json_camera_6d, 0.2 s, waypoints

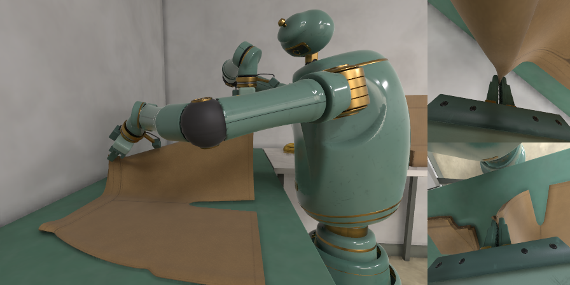R 107 -58 778, 3 96 26, -12 26 -96, 4. L -329 44 771, -65 57 51, -9 61 -79, 4. Base. Camera 259, -1 -99 -12
{"right": {"position": [0.107, -0.058, 0.778], "rotation": [0.993, 0.004, -0.119, -0.116, 0.264, -0.957], "gripper": 0.004}, "left": {"position": [-0.329, 0.044, 0.771], "rotation": [0.754, 0.560, 0.344, -0.089, 0.605, -0.791], "gripper": 0.004}, "base": [0.000, 0.000, 0.000]}

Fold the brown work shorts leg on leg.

{"right": {"position": [0.108, -0.058, 0.778], "rotation": [0.993, 0.004, -0.120, -0.116, 0.267, -0.957], "gripper": 0.000}, "left": {"position": [-0.329, 0.044, 0.771], "rotation": [0.753, 0.559, 0.346, -0.089, 0.607, -0.789], "gripper": 0.000}, "base": [-0.002, 0.019, 0.000]}
